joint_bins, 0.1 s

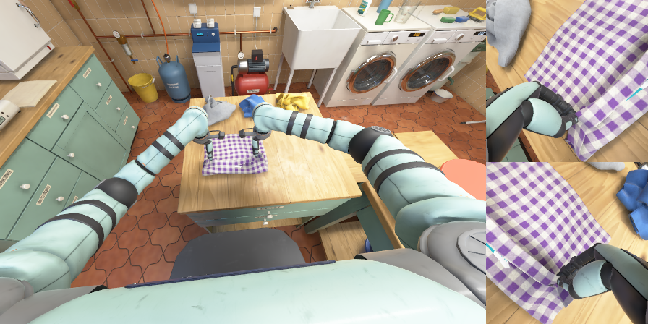R joints 61 35 -66 83 91 -96 88, 472 -105 868, -52 0 -85, 85 0 -52, 0, tips 15 41 101, 19 46 106, 7 44 105. L joints 47 20 -39 81 80 -120 87, 472 87 868, -53 0 -85, -85 0 53, 0, tips 16 -40 101, 18 -48 106, 6 -41 103. Torso joints 310. Base. Head -6 54. Camera 97 -7 1425, 53 -6 -85, -10 -100 1

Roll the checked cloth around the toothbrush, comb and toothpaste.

128 125 128 123 128 128 125 0 128 128 128 128 128 128 128 128 128 129 127 128 123 126 131 124 0 128 128 128 128 128 128 128 128 128 128 128 128 128 128 128
